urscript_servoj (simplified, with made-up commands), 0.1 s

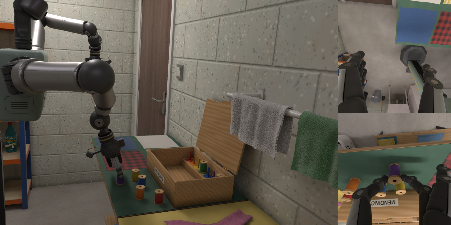R joints 103 55 -124 139 -64 -32 78, 411 -241 48, 34 0 -94, 0 100 0, 27, tips 0 -23 145, 23 94 136, 0 21 146, -23 94 136. L joints 6 136 5 120 -72 44 -142, 374 422 342, 0 0 -100, 0 -100 0, 126, tips 0 76 145, 23 -74 147, 0 -74 147, -23 -74 147. Torso joints 723. Base. Camera 205 -1332 527, 34 92 -20, 94 -33 6
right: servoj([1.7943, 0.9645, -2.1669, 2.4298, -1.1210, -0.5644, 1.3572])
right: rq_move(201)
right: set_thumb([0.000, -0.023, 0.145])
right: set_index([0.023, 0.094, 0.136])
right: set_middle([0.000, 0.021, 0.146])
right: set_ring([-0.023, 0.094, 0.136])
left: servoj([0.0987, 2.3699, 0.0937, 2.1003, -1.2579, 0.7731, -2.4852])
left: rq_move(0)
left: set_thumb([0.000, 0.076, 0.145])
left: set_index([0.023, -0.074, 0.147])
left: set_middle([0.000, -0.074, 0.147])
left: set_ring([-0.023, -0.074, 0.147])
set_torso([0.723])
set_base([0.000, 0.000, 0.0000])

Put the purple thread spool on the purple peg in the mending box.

right: servoj([1.7974, 0.9639, -2.1652, 2.4304, -1.1238, -0.5604, 1.3594])
right: rq_move(231)
right: set_thumb([0.000, -0.016, 0.142])
right: set_index([0.023, 0.086, 0.140])
right: set_middle([0.000, 0.009, 0.142])
right: set_ring([-0.023, 0.089, 0.140])
